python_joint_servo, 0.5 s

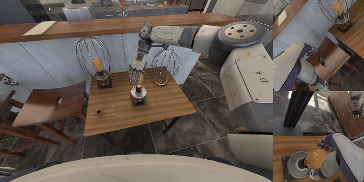R joints 105 14 -111 66 -34 90 73, 525 -31 238, 0 1 -100, -87 49 0, 73, tips 15 3 125, 21 90 125, 4 91 126, -12 91 122, -27 90 109. L joints -16 65 66 122 83 -107 10, 338 495 336, 0 0 -100, -100 0 0, 96, tips 15 12 123, 21 -106 124, 4 -106 125, -13 -107 122, -28 -104 102. Torso joints 660. Base. Head -1 51. Camera 126 -2 606, 63 -1 -78, -2 -100 0
right.servo_j([1.827, 0.250, -1.936, 1.153, -0.589, 1.575, 1.283])
right.gripper.move(0.073)
right.move_thumb(0.015, 0.003, 0.125)
right.move_index(0.021, 0.090, 0.125)
right.move_middle(0.004, 0.091, 0.126)
right.move_ring(-0.012, 0.091, 0.122)
right.move_little(-0.027, 0.090, 0.109)
left.servo_j([-0.277, 1.133, 1.156, 2.137, 1.445, -1.864, 0.166])
left.gripper.move(0.096)
left.move_thumb(0.015, 0.012, 0.123)
left.move_index(0.021, -0.106, 0.124)
left.move_middle(0.004, -0.106, 0.125)
left.move_ring(-0.013, -0.107, 0.122)
left.move_little(-0.028, -0.104, 0.102)
torso.move(0.660)
base.move(0.000, 0.000, 0.000)
head.move(-0.022, 0.891)

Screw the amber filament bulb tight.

right.servo_j([1.818, -0.015, -1.947, 0.981, -0.931, 2.017, 0.360])
right.move_thumb(0.016, 0.002, 0.124)
right.move_index(0.021, 0.090, 0.126)
right.move_little(-0.027, 0.092, 0.109)
left.servo_j([-0.276, 1.135, 1.157, 2.137, 1.447, -1.865, 0.168])
